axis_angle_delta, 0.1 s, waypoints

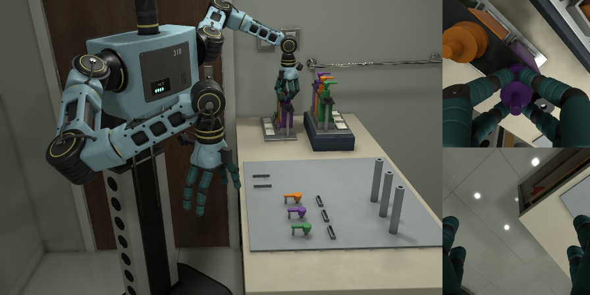R 471 -231 247, 0 0 -100, 0 100 0, 112, tips 19 -66 131, 19 66 131, -19 66 131, -19 -66 131. L 157 629 176, -1 0 -100, 99 -17 -1, 3, tips 19 9 130, 19 -10 130, -19 -10 130, -19 10 130. Base. Camera 980 -804 720, -58 69 -43, 78 63 -4

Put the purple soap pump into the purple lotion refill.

right position: 0.0 0.0 0.0; rotation: 0.54 -0.84 -0.01 0.1
left position: 0.1 0.0 -0.1; rotation: 0.00 0.00 -1.00 18.5; gripper: 0.0; thumb: -0.1 -0.4 -0.2; index: 0.4 0.9 -0.4; middle: 0.3 1.0 -0.4; ring: 0.3 -1.0 -0.4
